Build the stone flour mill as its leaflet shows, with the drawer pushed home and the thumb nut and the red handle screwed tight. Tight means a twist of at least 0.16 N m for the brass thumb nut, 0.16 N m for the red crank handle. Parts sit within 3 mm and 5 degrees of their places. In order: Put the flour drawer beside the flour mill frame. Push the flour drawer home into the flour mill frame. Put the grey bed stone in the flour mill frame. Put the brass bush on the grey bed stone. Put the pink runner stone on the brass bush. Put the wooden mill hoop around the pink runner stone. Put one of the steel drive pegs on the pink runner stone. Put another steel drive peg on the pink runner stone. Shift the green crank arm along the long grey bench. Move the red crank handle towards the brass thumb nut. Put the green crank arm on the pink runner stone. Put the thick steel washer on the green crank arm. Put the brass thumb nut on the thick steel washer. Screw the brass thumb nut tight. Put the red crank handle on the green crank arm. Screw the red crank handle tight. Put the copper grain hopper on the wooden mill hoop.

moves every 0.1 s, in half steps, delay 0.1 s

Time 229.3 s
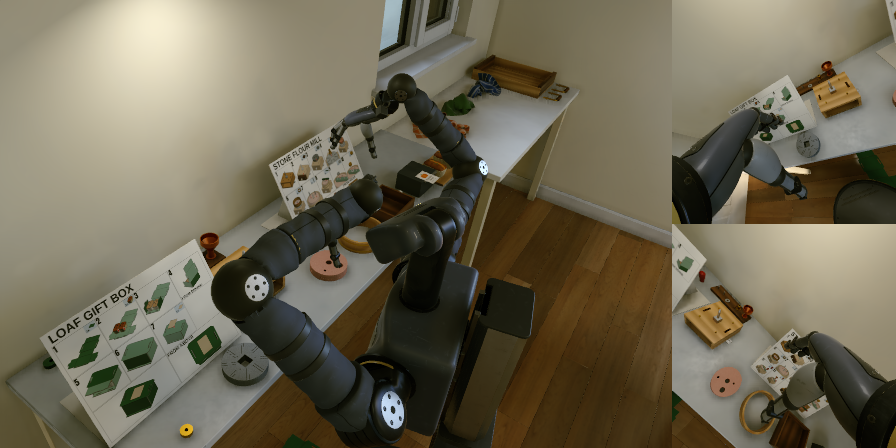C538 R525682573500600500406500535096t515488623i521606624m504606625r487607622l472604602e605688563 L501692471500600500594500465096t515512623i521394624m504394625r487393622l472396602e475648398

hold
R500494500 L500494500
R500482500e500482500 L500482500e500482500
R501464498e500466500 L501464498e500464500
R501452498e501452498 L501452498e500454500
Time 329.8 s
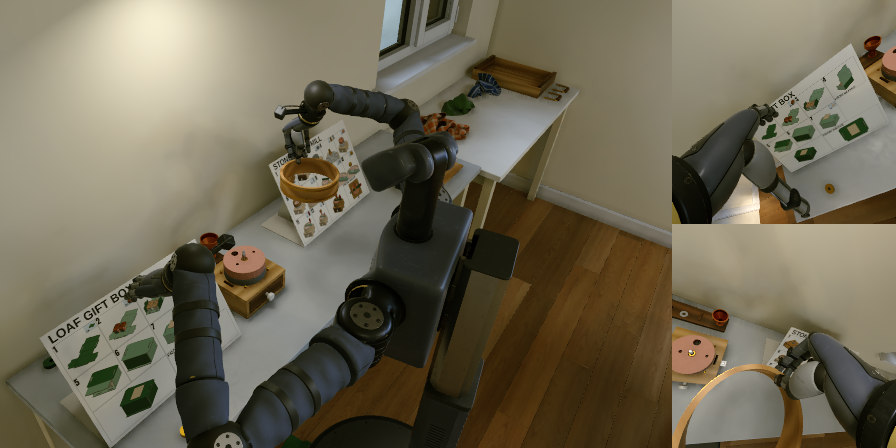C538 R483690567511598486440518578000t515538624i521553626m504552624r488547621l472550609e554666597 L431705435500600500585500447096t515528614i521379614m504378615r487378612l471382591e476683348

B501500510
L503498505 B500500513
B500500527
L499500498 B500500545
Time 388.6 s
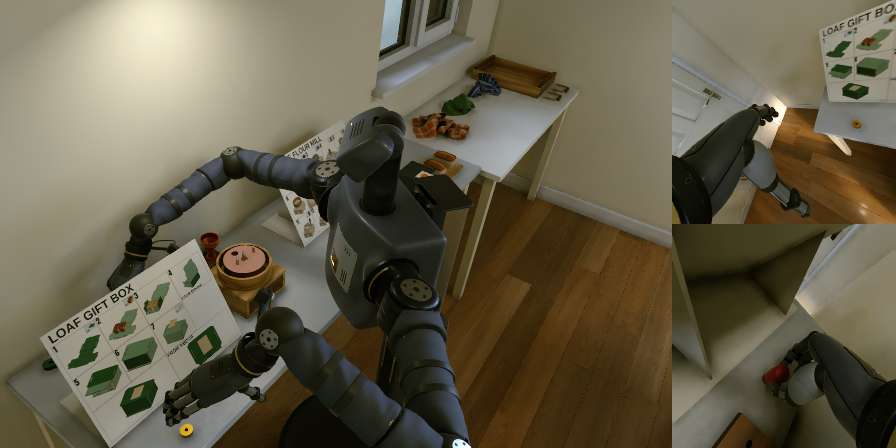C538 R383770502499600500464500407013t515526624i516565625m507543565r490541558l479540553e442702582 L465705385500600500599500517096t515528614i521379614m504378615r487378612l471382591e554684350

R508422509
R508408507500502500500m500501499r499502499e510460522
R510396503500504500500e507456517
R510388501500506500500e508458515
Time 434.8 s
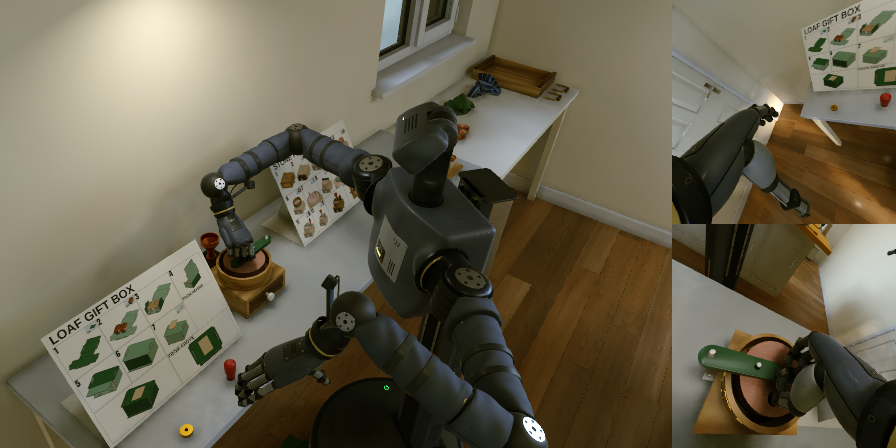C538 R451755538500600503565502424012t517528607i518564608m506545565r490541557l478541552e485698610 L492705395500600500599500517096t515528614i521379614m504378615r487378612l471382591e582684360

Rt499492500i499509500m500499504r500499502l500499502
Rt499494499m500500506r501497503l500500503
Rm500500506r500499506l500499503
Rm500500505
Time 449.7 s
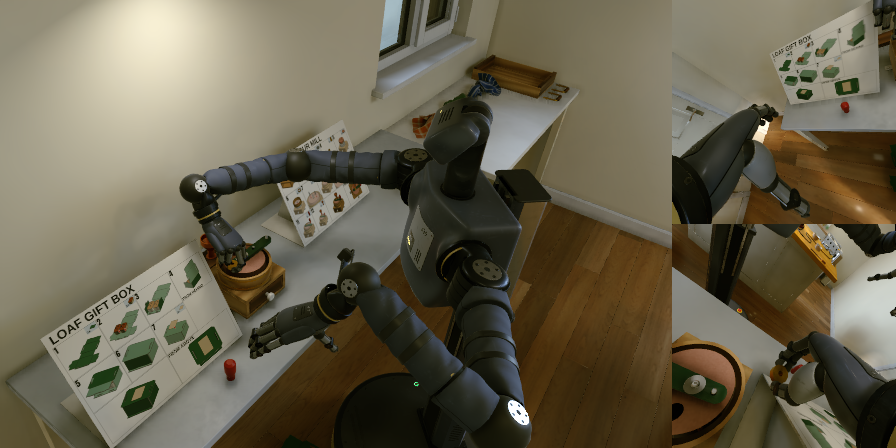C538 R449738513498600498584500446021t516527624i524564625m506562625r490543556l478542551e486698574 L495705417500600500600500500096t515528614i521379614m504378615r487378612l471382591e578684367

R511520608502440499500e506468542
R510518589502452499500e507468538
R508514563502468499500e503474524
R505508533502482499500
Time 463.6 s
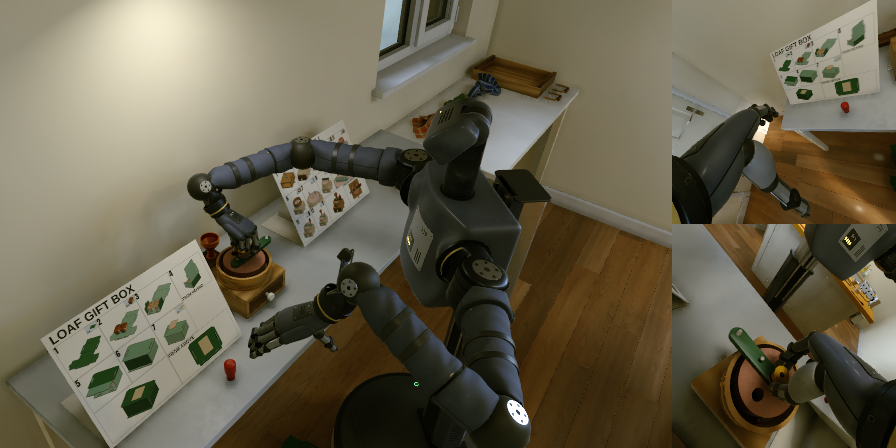C538 R452748539501600499598499480024t517524625i524563626m506564626r490540566l479540559e489696587 L495705417500600500600500500096t515528614i521379614m504378615r487378612l471382591e577684367

Rt499510498i499496499m500498499r500500499
R498498501503510503500t500516496i499494498m500496498r500500497l500500498
R498498499501534502500t500519495i499492497m500494497
R498500499502562501500i499491497r500500497l501500497
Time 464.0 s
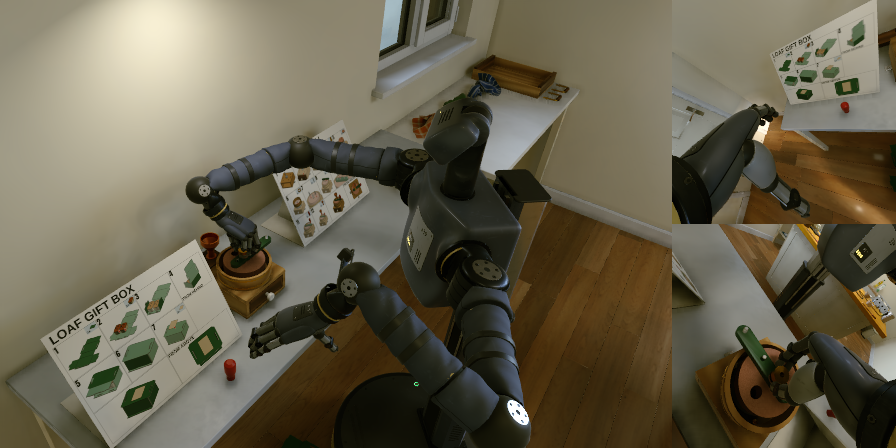C538 R452749539500600500598500479021t516527625i524562626m507564625r490540564l479540558e489694585 L495705417500600500600500500096t515528614i521379614m504378615r487378612l471382591e577684367

R500500500500594500500t501516496m499493497r500500497e530508574
R500498500499614502500t502516496r500500497l501500498
R498498499499620502500r500500497l500500498
R498498499500620500500
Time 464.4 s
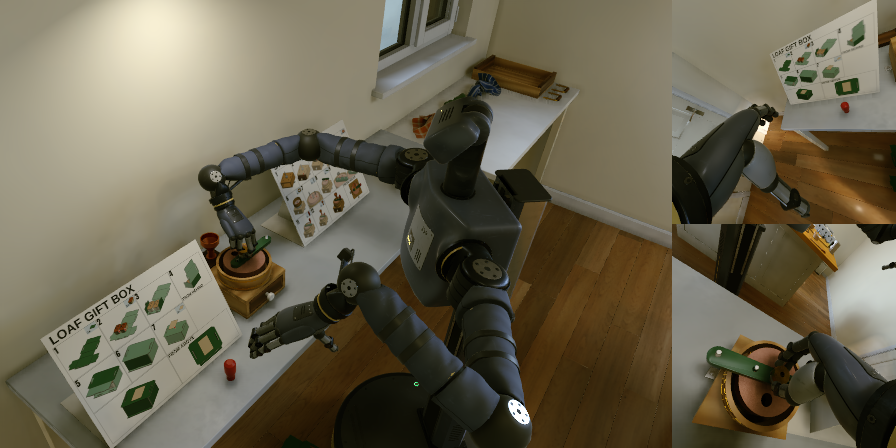C538 R452749539500600501556500417021t515527625i525562626m506564625r490540561l479540555e497695603 L496705417500600500600500500096t515528614i521379614m504378615r487378612l471382591e578684367

R498498501499618502500r500501497l500500498e561488588
R498498501499608502500
R498498501499594502500t503516496i498491497l500501498
R498498501499586502500
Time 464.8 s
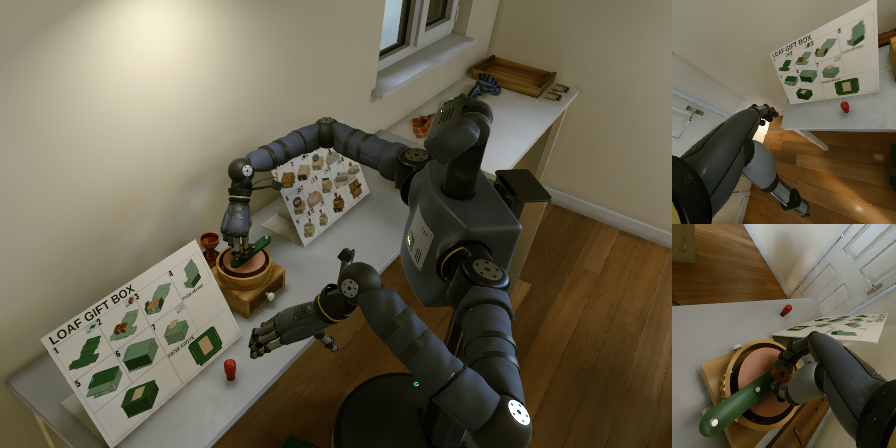C538 R452749539501600501489501401021t516527625i525562626m506564625r491540558l479540553e506694616 L496705417500600500600500500096t515528614i521379614m504378615r487378612l471382591e578684367

R498498501499580502500r499501499l500501498
R499498502499576502500e518478518
R499498502500574500500
R499498502500574500500r500501499l500501499e500482500
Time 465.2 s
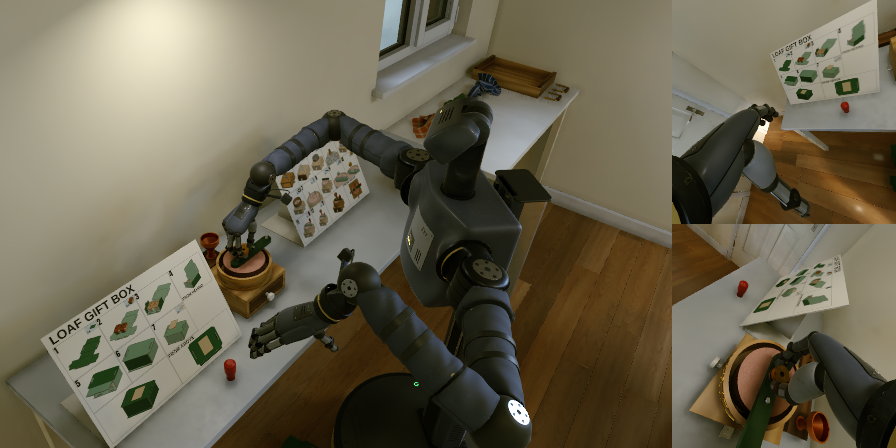C538 R452749539500600500437500423021t517527625i525562626m506564625r490541557l478541551e512690622 L496705417500600500600500500096t515528614i521379614m504378615r487378612l471382591e578684367

R499498502502580501500
R499498502502584501500
R499498502500592500500
R499498502500606500500e449500447
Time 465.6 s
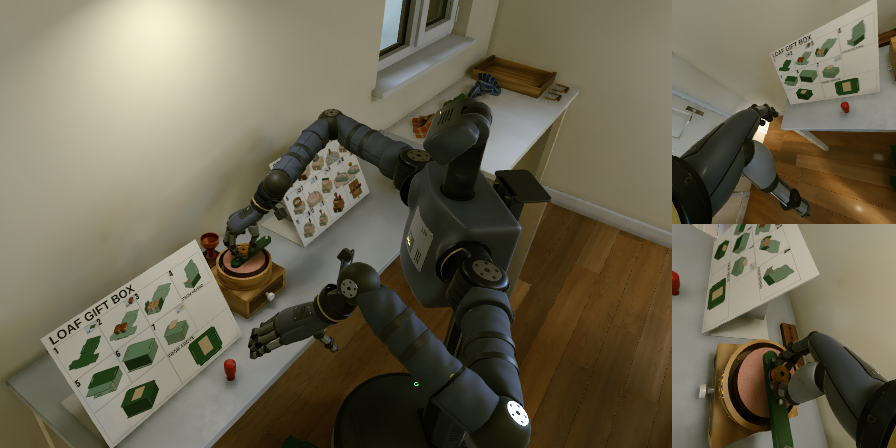C538 R452749539501600500404501471021t517528625i525563626m506564625r490542556l478542551e510688620 L495705417500600500600500500096t515528614i521379614m504378615r487378612l471382591e577684367

R499498502500616500500
R499498502502620501500
R501498502502622501500e439506404
R502500501502622499500e447478400 Le500502500
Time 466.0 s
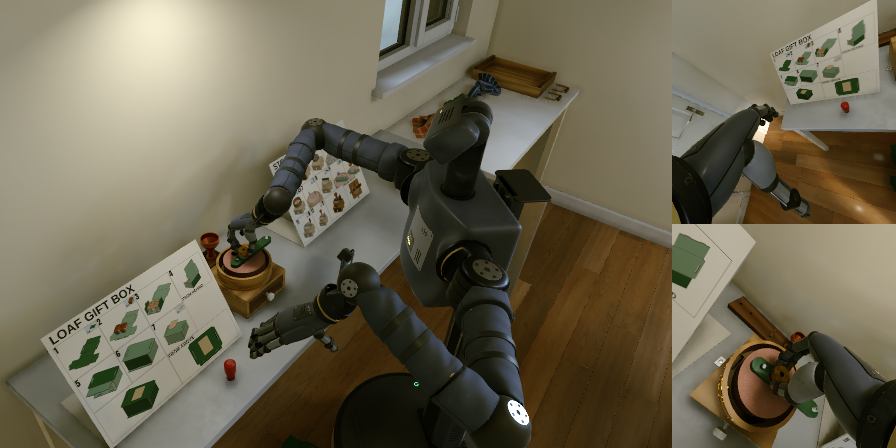C538 R452749539500600499415501552021t517527625i524562626m506564625r490542556l478542551e498690605 L495705417500600500600500500096t515528614i521379614m504378615r487378612l471382591e578684367

R502498501502602499500e460458411
R502496501502556499500
R501496502500518500500
R503498503500502500500
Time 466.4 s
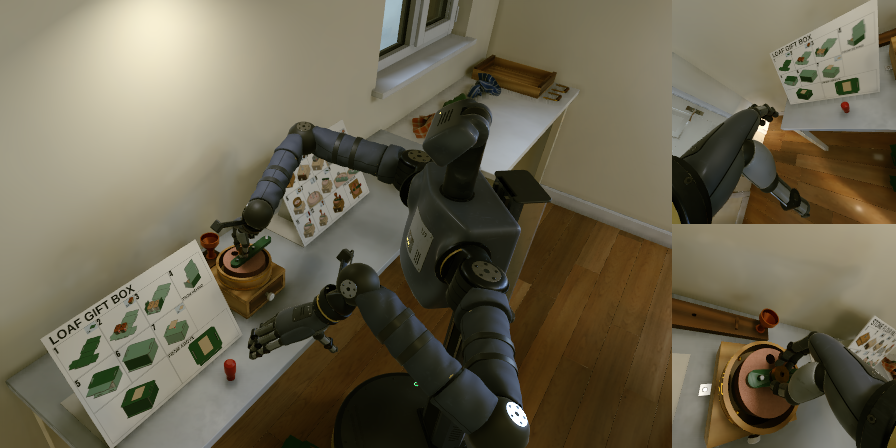C538 R451749539500600500458500591021t517527625i524562626m506564625r490542556l478542551e490685589 L495705417500600500600500500096t515528614i521379614m504378615r487378612l471382591e577684368

hold
hold
R502498501500498500500t500513496i498491497m500494498r500501500e501486502
R502498501500494500500t500506499i499496499m500498499e501478498
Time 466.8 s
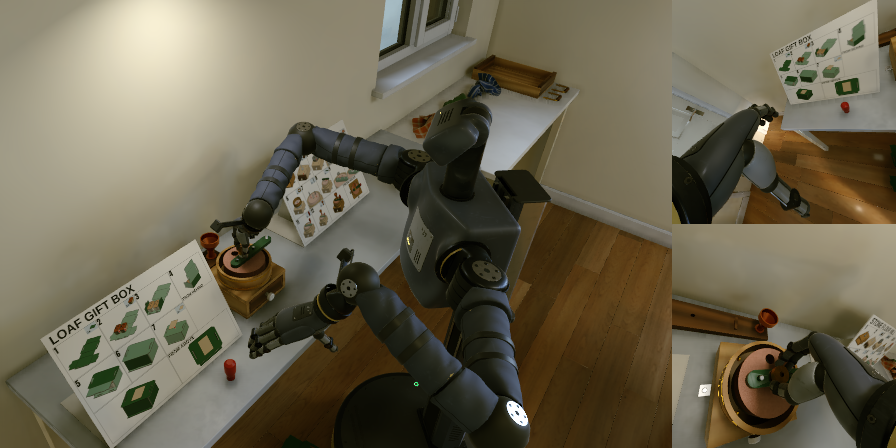C538 R452749539500600500458500591021t517527625i524562626m506563625r490542556l478542551e490685589 L495705417500600500600500500096t515528614i521379614m504378615r487378612l471382591e577684367

R502498501500480500500t500499500i500501500m500501500r500499500e505476510
R502498501500460500500t500498500i500502500m500502500r500499500
R500498500500428500500t500497500i500503500m500503500e523482549
R499500502498400499500t499496500i500503500m500504500
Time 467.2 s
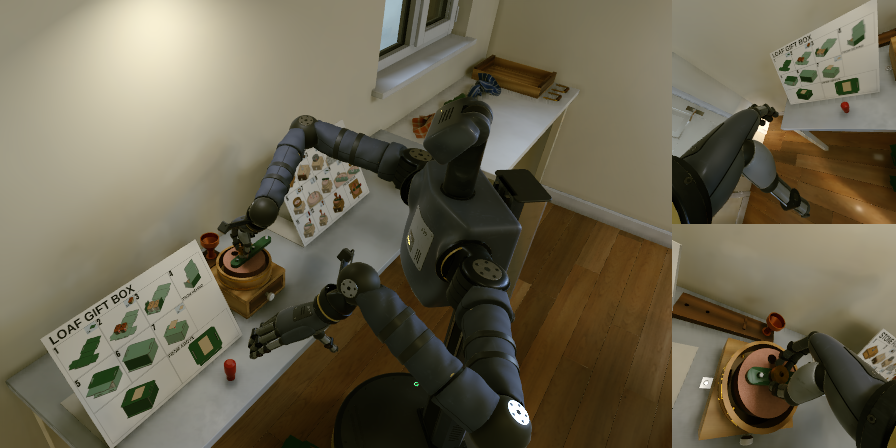C538 R451749539500600501433500574026t518524625i524565626m506566625r490542556l478542551e492680594 L495705417500600500600500500096t515528614i521379614m504378615r487378612l471382591e578684367

R501498502498386499500t498495499i500509499m500507500r500500503l500499503
R502498501498382499500t498497499i500507499m500505500r500499503
R500498500500386500500t498499500i499504500r500499507l501498506
R500500500498392501500t499501500l500499503
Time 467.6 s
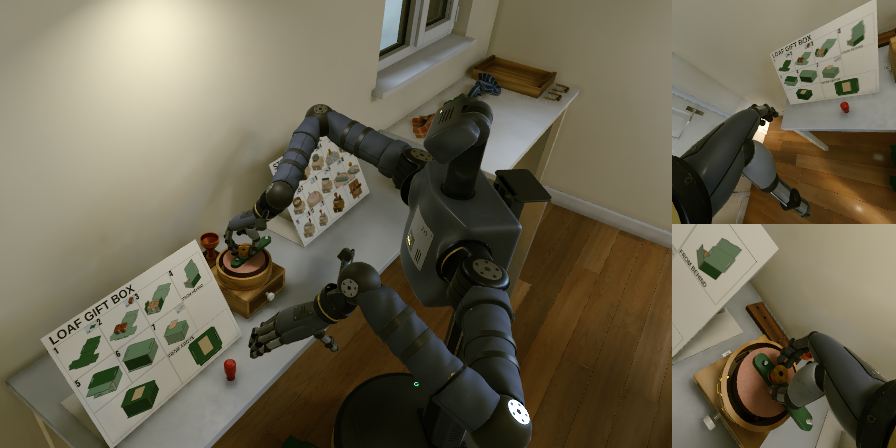C538 R452748539501600501400501509037t516520624i524572625m506572625r490541559l478541553e501680609 L496705418500600500600500500096t515528614i521379614m504378615r487378612l471382591e578684367

R500500500498404501500e546500549
R500500500498416501500r500500502l501499503
R500498500498424499500r500500502
R499500502498430499500r500500502
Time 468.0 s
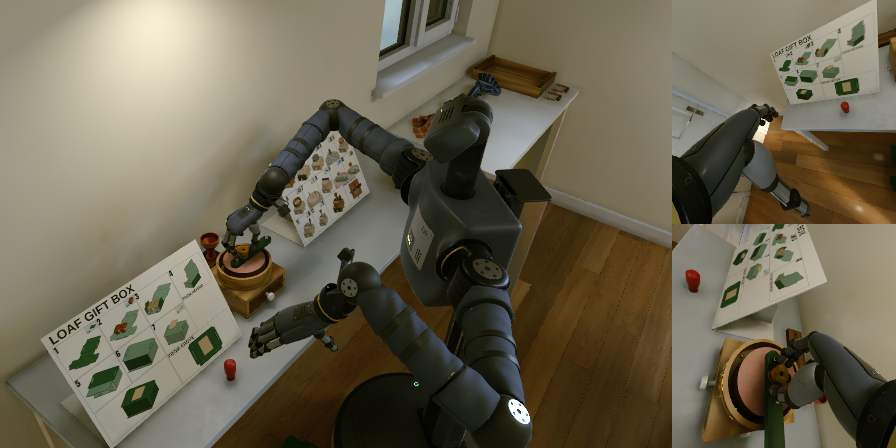C538 R452749539501600501421501439036t516521624i524572626m506572625r490540565l479539558e511680620 L496705417500600500600500500096t515528614i521379614m504378615r487378612l471382591e578683367

R498498499498432499500l500500502
R498500499498432499500l500500501
R498500499498430499500e491538495
R498500499498422499500e481562486 Le498504499
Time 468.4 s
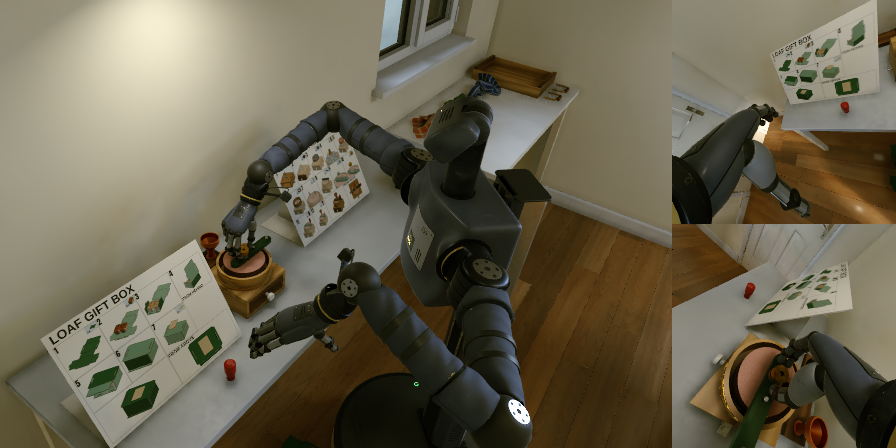C538 R452748539501600501454501411036t516521624i524572626m506572625r490540566l479539560e511682620 L496705417500600500600500500096t515528614i521379614m504378615r487378612l471382591e578683367

R500502500500414500500e471566470
R500502500500404500500
R502500501500394500500
R501498498500386500500t499505500i500494500m500495500
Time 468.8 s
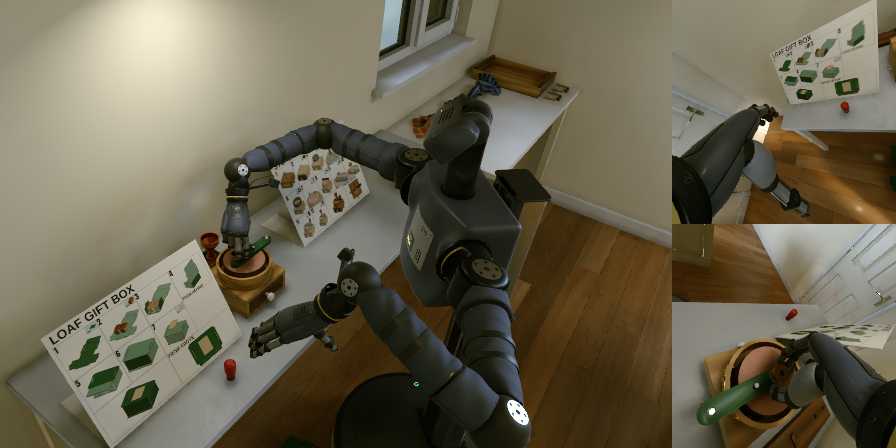C538 R452749539500600501517500402036t516521624i524572626m506572625r490540566l479539560e505694614 L495705418500600500600500500096t515528614i521379614m504378615r487378612l471382591e577684367

R501500498500382500500e439500404
R501500498500382500500t500505500i500494500
R499498502502382501500t500504500i500494500m500495500
R499500502502400501500t500499500i500494500m500495500
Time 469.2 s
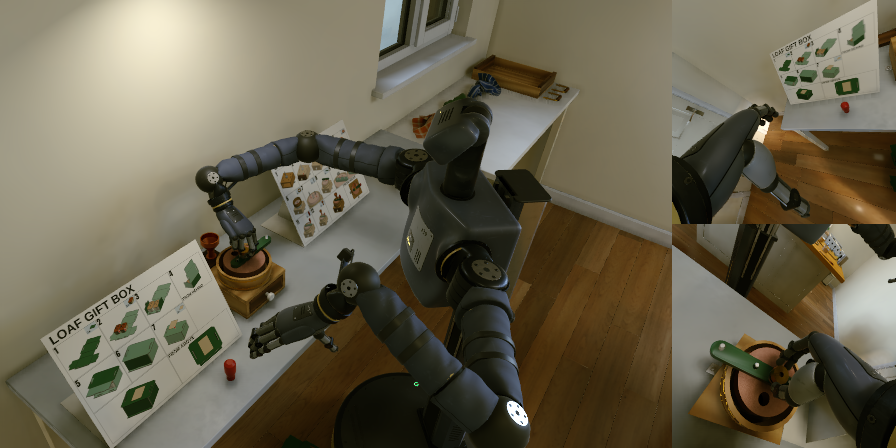C538 R452748539500600499586499448026t515525624i524566626m506567625r490540566l479539560e493695596 L495705417500600500600500500096t515528614i521379614m504378615r487378612l471382591e577684367

R500500500504430501500t500499500i500494500e480486444
R500500500504462501500t499502499i500497499m501500500e487476467
Rt500510498i499496498m500499499l500500499
R498500501502510501500t500516497i499494498m500497499r500500497l500500498
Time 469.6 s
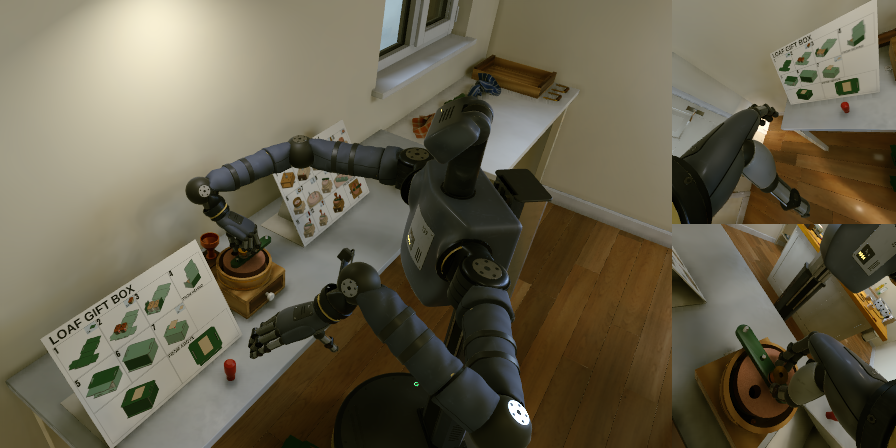C538 R452748539501600500600499490025t516524625i524563626m506564625r490540566l479539560e488693584 L496705417500600500600500500096t515528614i521379614m504378615r487378612l471382591e578684367

R499500502502534501500t500513497m500496498l501500497e504496520
R499500502502562501500r500500497
R500500500501594502500t502511498i499493498r500500497l501501497
R500500500499614502500r500500497
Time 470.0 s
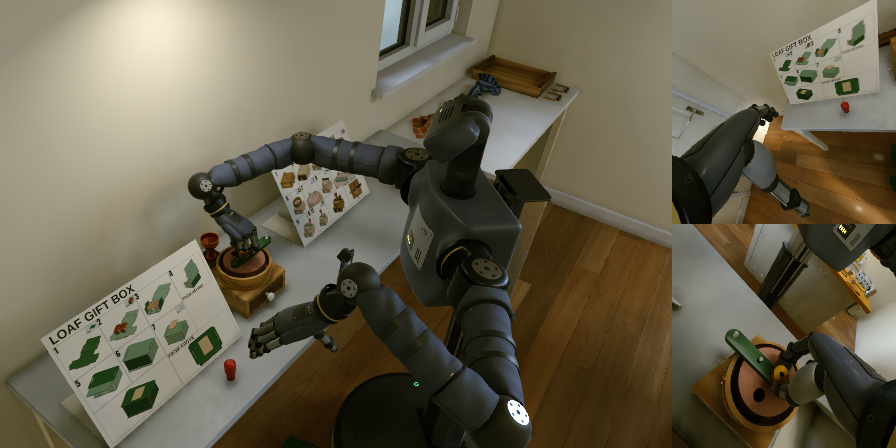C538 R452749539500600501591500459022t514526624i524563626m507564625r490540563l479539557e489692588 L495705417500600500600500500096t515528614i521379614m504378615r487378612l471382591e578684367

R499500502498620501500t503512497m499495498r500500497l500500498
R499500502500620500500t503514496i498492497m499494498r500500497l500500498e561492600
R499500502500618500500t503515496i498491497m499493498l500500498
R499498502499608502500r500501497l500501498
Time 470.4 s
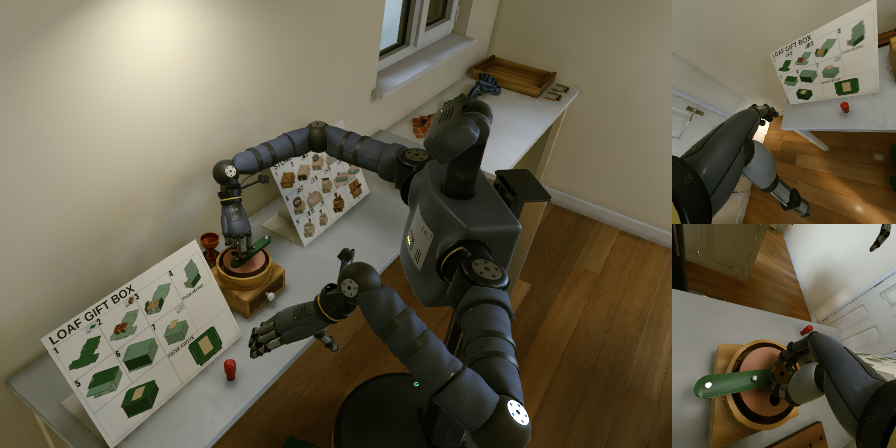C538 R452749539501600501516501401022t515527624i524563626m506564625r490540559l479540553e503693612 L496705417500600500600500500096t515528614i521379614m504378615r487378612l471382591e577685367

R499498502498594501500
R499500502499584502500l500501499e536478538
R499498502499580502500
R499498502499576502500t503514496r499501499l500501499
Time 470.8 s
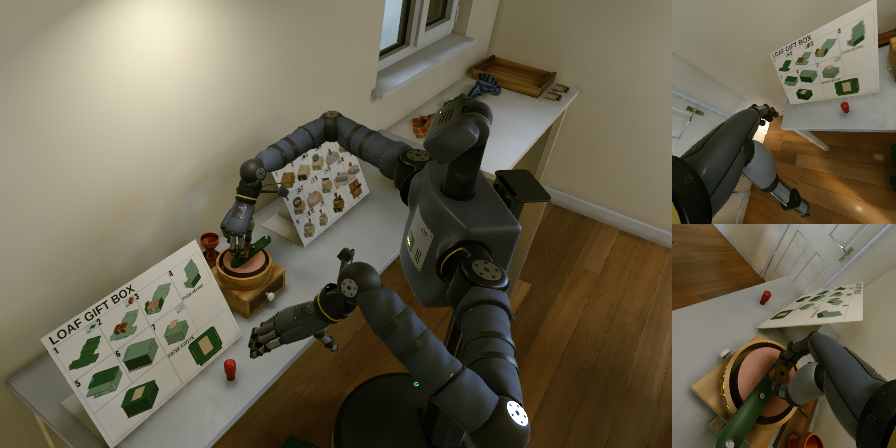C538 R452749539501600500453501412022t515527624i524563626m506564625r491541557l479541552e511689621 L495705417500600500600500500096t515528614i521379614m504378615r487378612l471382591e577684367

R499500502502574501500e505480504
R499500502502574501500
R499500502502578501500e487488488
R499498502500582500500
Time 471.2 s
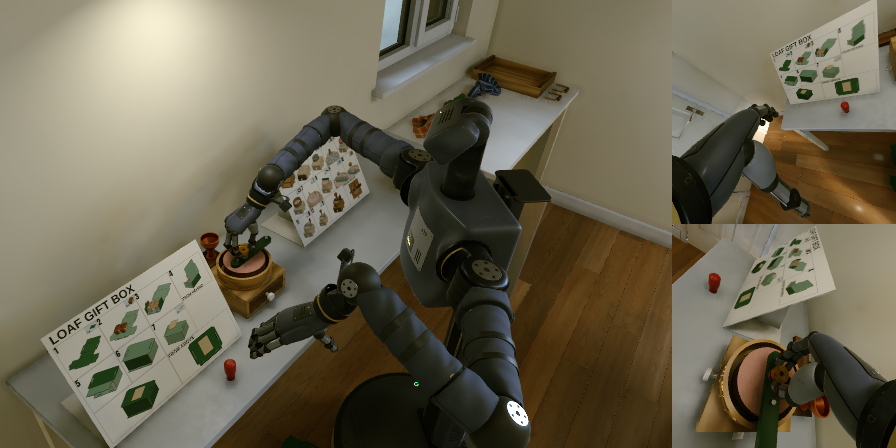C538 R452749539501600500418501443022t516527624i524563626m506564625r490542556l478541551e512686621 L495705417500600500600500500096t515528614i521379614m504378615r487378612l471382591e577684367

R499498502500588500500
R500500500500602500500e450500445
R500500500502614501500
R500498500502620501500e434500409
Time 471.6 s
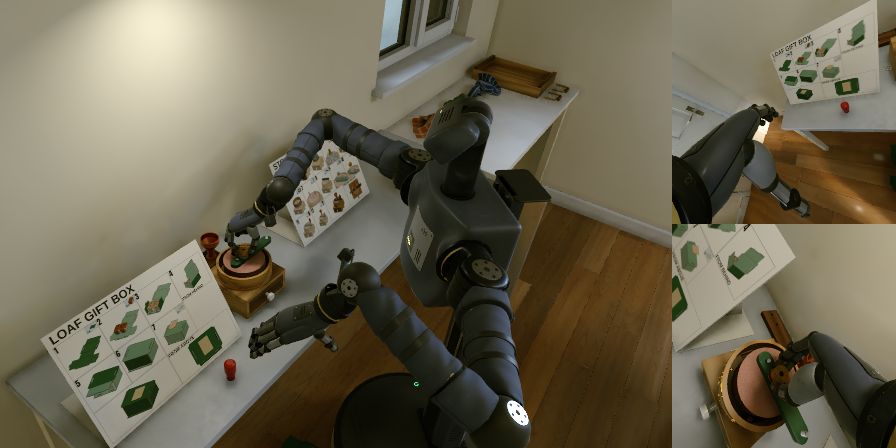C538 R452749539500600500402500519022t516526624i524563626m506563625r490542556l478541551e502686610 L496705417500600500600500500096t515528614i521379614m504378615r487378612l471382591e577684367

R500498500502622501500
R502500501502622499500e447496400
R502498501501606498500e460472411
R502498501501562498500
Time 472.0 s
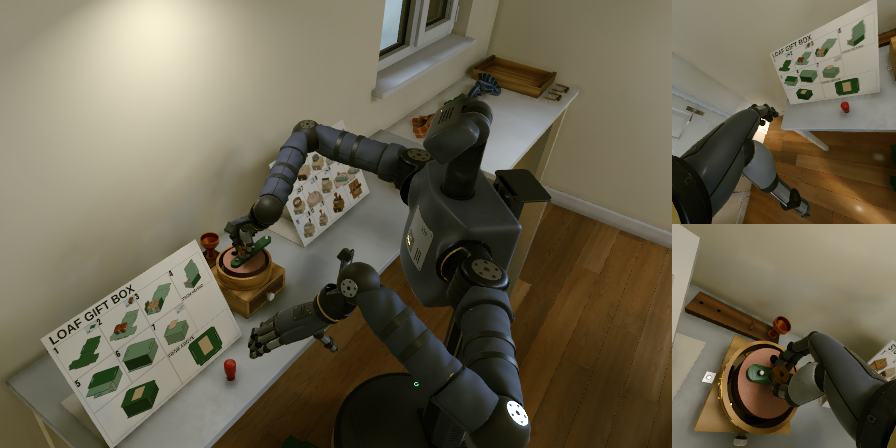C538 R452749539500600500443500582022t516526624i524563626m506563625r490542556l478541551e493686595 L495705417500600500600500500096t515528614i521379614m504378615r487378612l471382591e577684367

Re494484479
hold
R502498501500500500500
hold
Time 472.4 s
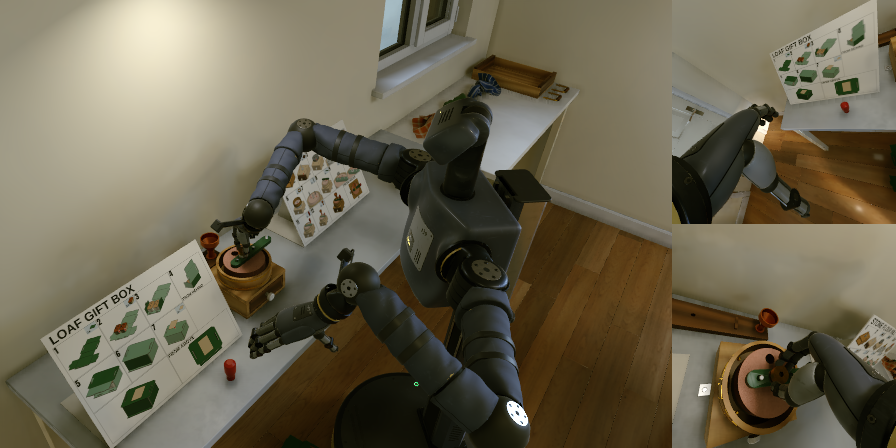C538 R452749539500600500458500591022t516526624i524563626m506563625r490542556l478541551e490682589 L495705417500600500600500500096t515528614i521379614m504378615r487378612l471382591e577684367

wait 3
R502496501
hold
hold
R502496501500498500500t501510498i499494498m500496498r500501500
R502496501500494500500t500502500i500499500m500499500r500501500e502484501
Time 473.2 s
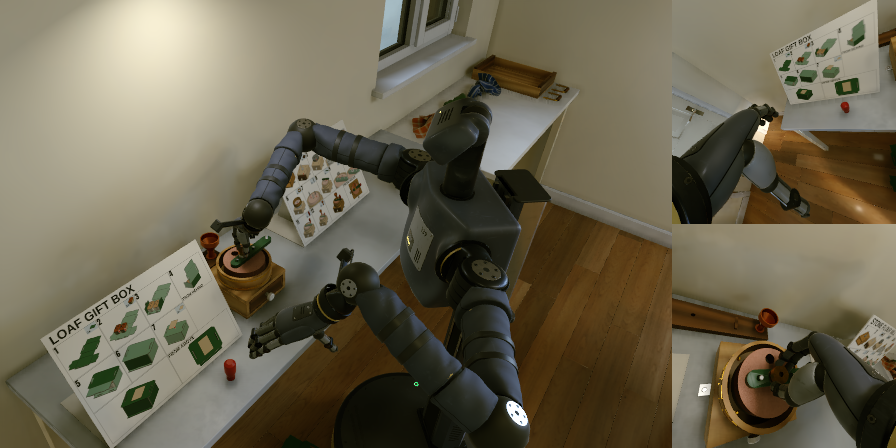C538 R452749539500600500457500590022t516526624i524563626m506563625r490542556l478541551e490682589 L495705417500600500600500500096t515528614i521379614m504378615r487378612l471382591e577684367

R502496501500480500500t500499500i500501500m500501500r500499500e506474508
R502498501500462500500t500498500i500503500m500503500r500499500
R500498500500428500500t500497500i500503500m500504500
R500500500498400499500t500495500i500506500m500507500r500500501l500500501
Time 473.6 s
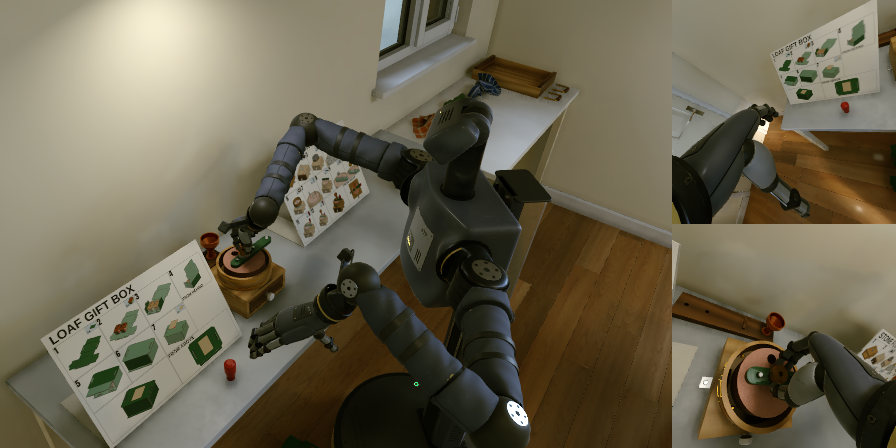C538 R452748539501600501439500580026t516524624i524566626m506565625r490541556l478541551e491679591 L495705417500600500600500500096t515528614i521379614m504378615r487378612l471382591e577684367

R500500500498386499500t499497500i499507499r500499504l500500503
R501500502498384499500t499499500i499505499l500499503e559502593
R502500501498386501500m501502500r500499507l501498505
R501498498498392501500l500499503
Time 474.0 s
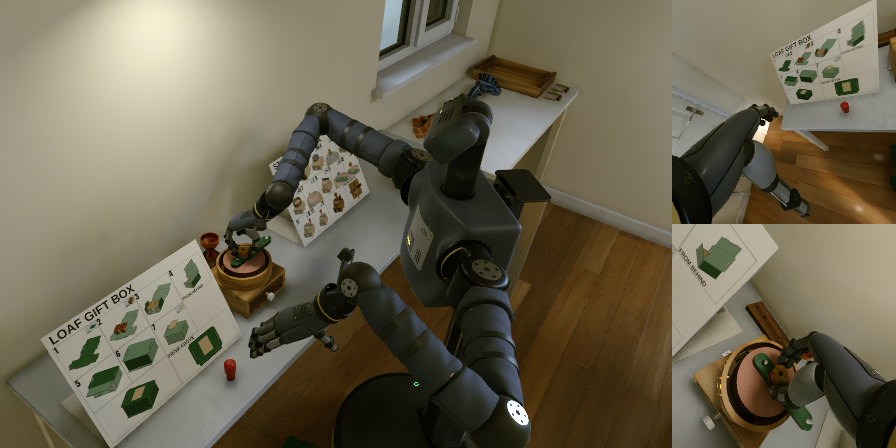C538 R452748539501600501400501510036t515521625i524572625m506571625r490540560l478541554e501679608 L495705418500600500600500500096t515528614i521379614m504378615r487378612l471382591e577684367

R500500500499404502500t500501500r500500504l500500503e546500549
R499500502498418499500r500500502l500500502
R500500500498426499500r500500502
R498498499498432499500
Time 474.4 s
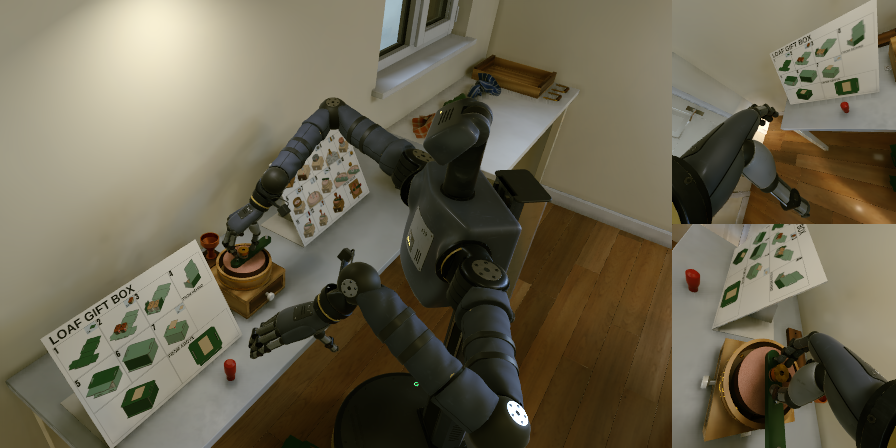C538 R452748539501600501420501440036t515522625i524572625m507572625r490540565l478540558e511679620 L496705417500600500600500500096t515528614i521379614m504378615r487378612l471382591e577684367

R498500501498434499500l501500501
R498500501498434499500
R500500500498434501500e492540498
R501500498500426500500l500499501e482566490
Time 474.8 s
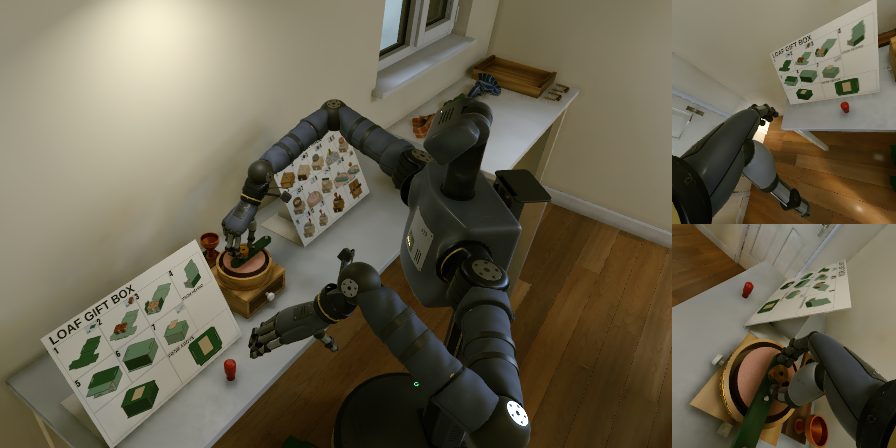C538 R452748539501600501452501412036t515522625i524572625m507572625r490540566l479540559e511681620 L496705417500600500600500500096t515528614i521379614m504378615r487378612l471382591e577684367

R500500500500416500500e474574475 Le500498500
R500502500498406499500
R500502500500394500500
R501500498500386500500t500505500i500496500m500495500
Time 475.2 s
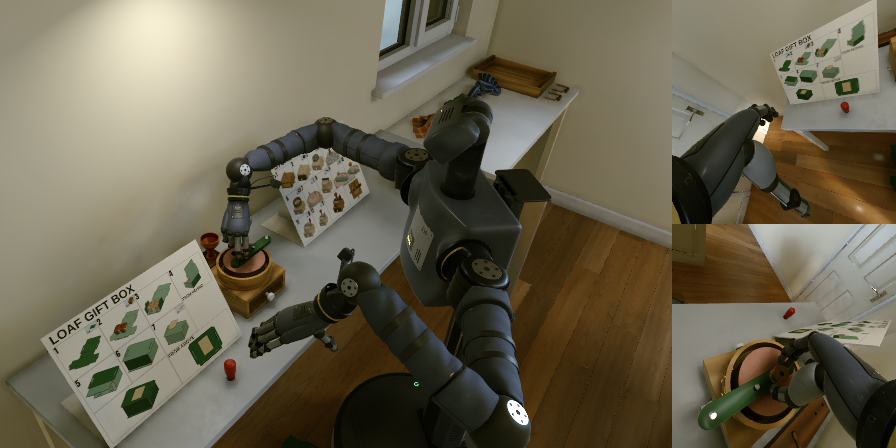C538 R452749539500600500513500401036t515522625i524572625m507572625r490540566l479539560e506693615 L495705418500600500600500500096t515528614i521379614m504378615r487378612l471382591e577684367

R501498498500382500500
R500498500500382500500t500505500i500496500m500495500
R500500500502382501500t499500500i500496500m500495500e453494400
R500498500502394501500i500496500m500495500
